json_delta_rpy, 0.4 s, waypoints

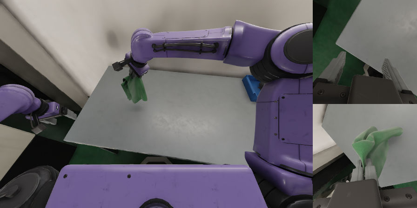R 522 116 1097, 34 36 -87, -58 -64 -50, 8. L 334 453 984, 13 5 -99, 29 -96 -1, 80. Base. Head 0 57. Camera 120 1 1453, 54 0 -84, 0 -100 0

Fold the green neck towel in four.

{"right": {"position": {"x": 0.0, "y": -1.7, "z": 0.5}, "rotation": {"roll": 0.4, "pitch": 0.0, "yaw": -0.5}, "grip": 0.04}, "left": {"position": {"x": 0.8, "y": -1.0, "z": 0.2}, "grip": 0.86}, "base": {"forward": 0.0, "left": 0.0, "turn_left": -6.6}}
